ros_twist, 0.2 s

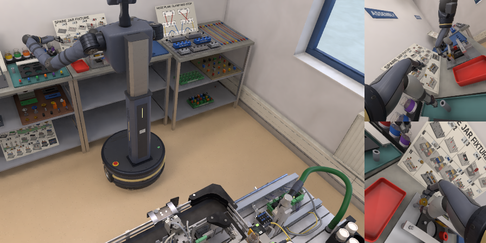R 525 117 85, 0 0 -100, 100 10 0, 17, tips 15 31 124, 24 63 125, 7 65 125, -10 42 57, -22 42 51. L 582 329 143, 15 -48 -86, -25 83 -50, 96, tips 15 12 123, 21 -106 124, 4 -106 125, -13 -107 122, -28 -104 102. Base. Camera -1596 701 1247, 61 -45 -65, -53 -84 8

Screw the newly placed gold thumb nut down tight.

right_twist: {linear: {x: 0.000, y: -0.002, z: 0.000}, angular: {x: 0.01, y: 0.00, z: -0.23}}
right_gripper: {position: 0.002}
right_thumb: {thumb_x: 0.002, thumb_y: 0.005, thumb_z: -0.003}
right_index: {index_x: -0.001, index_y: -0.005, index_z: -0.002}
right_middle: {middle_x: 0.000, middle_y: 0.000, middle_z: 0.000}
right_ring: {ring_x: -0.001, ring_y: 0.007, ring_z: -0.002}
right_little: {little_x: 0.000, little_y: 0.000, little_z: 0.000}
left_twist: {linear: {x: 0.000, y: 0.000, z: 0.000}, angular: {x: 0.00, y: 0.00, z: 0.00}}
left_gripper: {position: 0.096}
left_thumb: {thumb_x: 0.000, thumb_y: 0.000, thumb_z: 0.000}
left_index: {index_x: 0.000, index_y: 0.000, index_z: 0.000}
left_middle: {middle_x: 0.000, middle_y: 0.000, middle_z: 0.000}
left_ring: {ring_x: 0.000, ring_y: 0.000, ring_z: 0.000}
left_little: {little_x: 0.000, little_y: 0.000, little_z: 0.000}
cmd_vel: {linear: {x: 0.000, y: 0.000}, angular: {z: 0.00}}
